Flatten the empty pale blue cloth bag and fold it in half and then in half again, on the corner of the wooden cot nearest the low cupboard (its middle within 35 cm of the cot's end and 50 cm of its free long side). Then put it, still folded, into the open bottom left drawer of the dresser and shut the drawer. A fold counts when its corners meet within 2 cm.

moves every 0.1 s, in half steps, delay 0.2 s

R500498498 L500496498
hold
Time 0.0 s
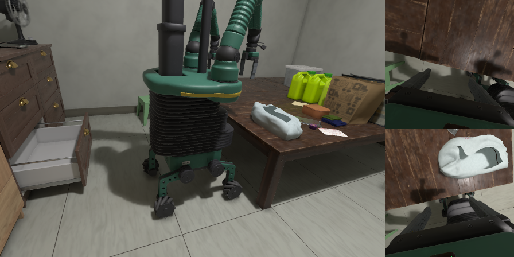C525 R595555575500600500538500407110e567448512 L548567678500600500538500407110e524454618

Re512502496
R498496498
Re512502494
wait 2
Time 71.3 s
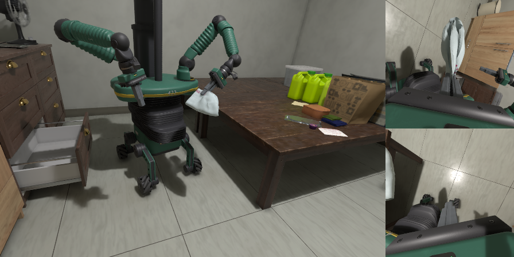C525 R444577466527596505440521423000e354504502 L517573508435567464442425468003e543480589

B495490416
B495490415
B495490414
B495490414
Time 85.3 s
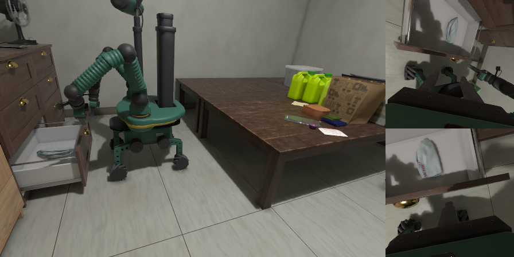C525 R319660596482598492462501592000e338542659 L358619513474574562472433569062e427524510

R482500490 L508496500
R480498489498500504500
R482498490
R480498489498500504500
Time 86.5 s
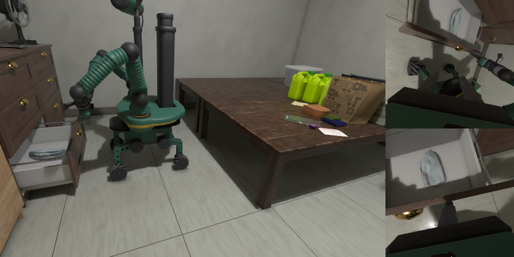C525 R302663585468594488463500593000e331548652 L362619513475574562472433569062e428524511

R431496450491500524500e473534477
R431496450491500524500
R429496450491500522500
R429496448491498522500
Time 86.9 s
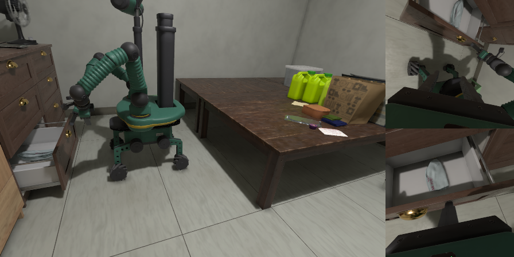C525 R287663575454587482463500593000e325555647 L362619513475574562472433569062e428523511

R431496450491498522500
R437496456491500520500
R439496460494500516500
R443496464496500514500
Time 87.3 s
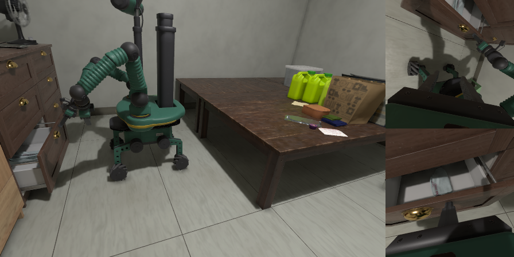C525 R273663565442578477463500593000e321562642 L362619513475574562472433569062e428523511

R445496471496500510500
R455496477496500506500
R460496481498498504500
R466496485
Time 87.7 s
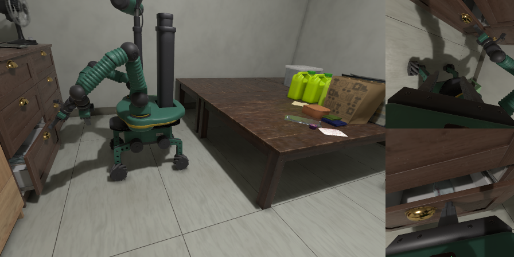C525 R261663559435572474463500593000e319568637 L362619512475574562472433569062e428523511

R470496487
R482496494
hold
hold
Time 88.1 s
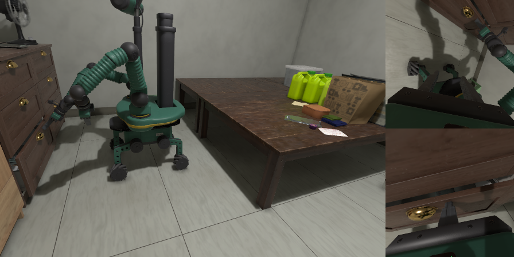C525 R255663555435571474462500593000e318570635 L362619512475574562472433569062e428523511

R498496500
R494496500
R490496498
R486496496
R486496496498502502500
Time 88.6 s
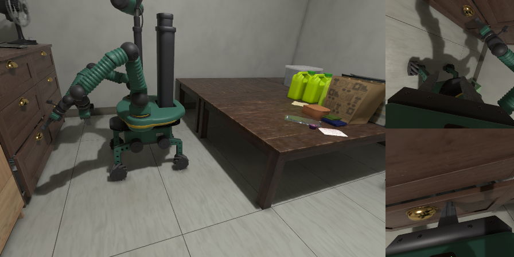C525 R254663555435571474462500593000e318570634 L362619512475574562472433569062e428523511

R486496496
R488496498
R490496498
R490498496
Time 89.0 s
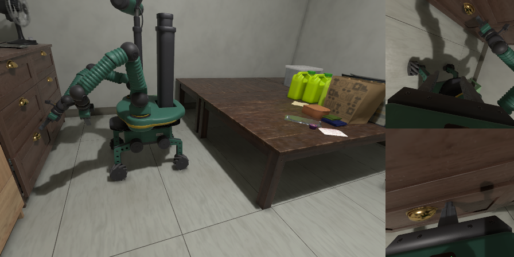C525 R251663554434570474463500593000e318571633 L362619512475574562472433569062e428523511

R490498496
R490498496
R490496498
R488496496
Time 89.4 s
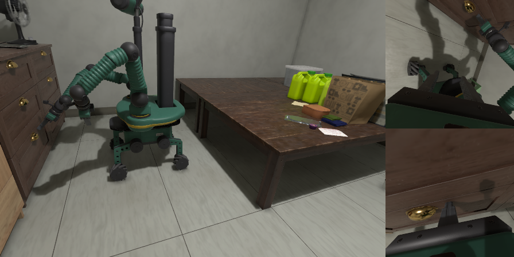C525 R249663553434571474463500593000e318572632 L362619512475574562472433569062e428523511

R482496496
R500498502
hold
hold
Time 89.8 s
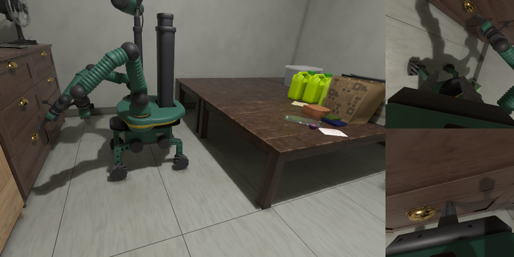C525 R249663553435571474463500593000e318571632 L362619513475574562472433569062e428524511

hold
hold
hold
R537488521
R573478542502500500540
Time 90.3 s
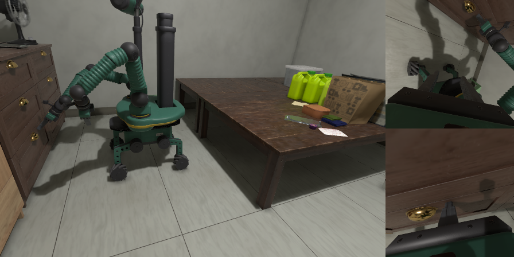C525 R249663553434571474463500593000e318571632 L362619512475574562472433569062e428523511

R581460556504500494540
R570452562504500488540
R562444568506500484540
R560440568508500482540
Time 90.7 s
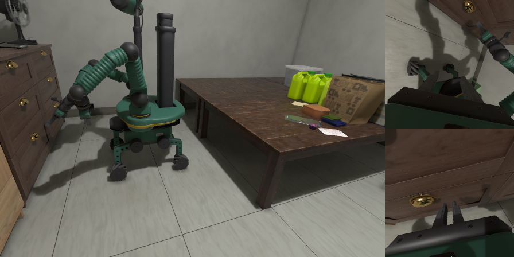C525 R263656564437573475463500593029e322559642 L362619512475574562472433569062e428524511

R560438568509500480536e565416542
R562440568507500480500
R560440570507500480500
R556442564508500482500
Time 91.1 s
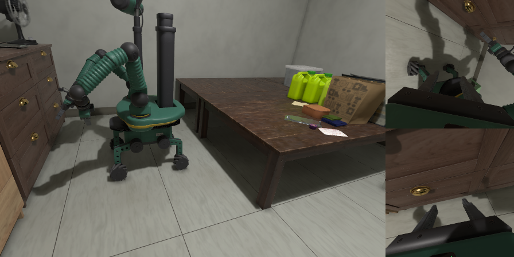C525 R276644578446582478463500593080e336542651 L362619513475574562472433569062e428524511

R537462541
R516486514502500494500
hold
hold
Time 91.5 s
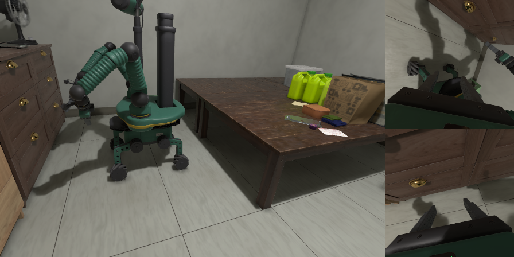C525 R284636587453586481463500593080e347532655 L362619512475574562472433569062e428524511

hold
hold
hold
hold
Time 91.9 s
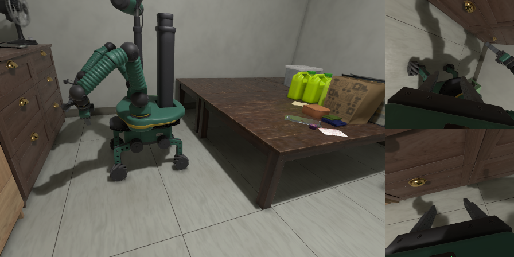C525 R284636586453587482463500593080e347533655 L362619512475574562472433569062e428524511

hold
hold
hold
hold
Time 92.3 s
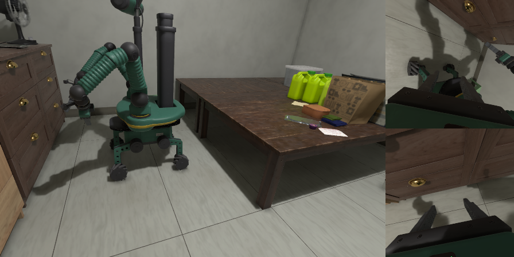C525 R284636586453587482463500593080e347533655 L362619513475574562472433569062e428524511

hold
hold
hold
hold
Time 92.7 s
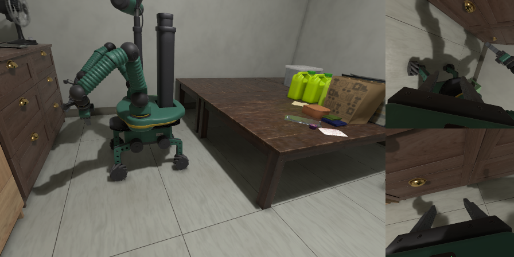C525 R284636586453587482463500593080e347533655 L362619512475574562472433569062e428524511

done
